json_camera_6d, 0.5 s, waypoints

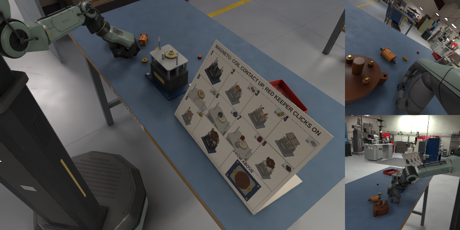R -200 -256 1169, 3 63 78, 100 -8 3, 11, tips 22 35 129, 24 74 131, 8 55 76, -14 52 67. Base. Camera 738, -2 -64 -77
{"arm": {"position": [-0.200, -0.256, 1.169], "rotation": [-0.082, -0.774, 0.628, 0.996, -0.080, 0.032], "gripper": 0.011, "thumb": [0.022, 0.035, 0.129], "index": [0.024, 0.074, 0.131], "middle": [0.008, 0.055, 0.076], "ring": [-0.014, 0.052, 0.067]}, "base": [0.000, 0.000, 0.000]}

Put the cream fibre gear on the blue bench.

{"arm": {"position": [-0.200, -0.255, 1.169], "rotation": [-0.082, -0.774, 0.628, 0.996, -0.079, 0.032], "gripper": 0.019, "thumb": [0.022, 0.029, 0.129], "index": [0.023, 0.083, 0.131], "middle": [0.008, 0.053, 0.085], "ring": [-0.014, 0.050, 0.073]}, "base": [0.000, 0.000, 0.000]}
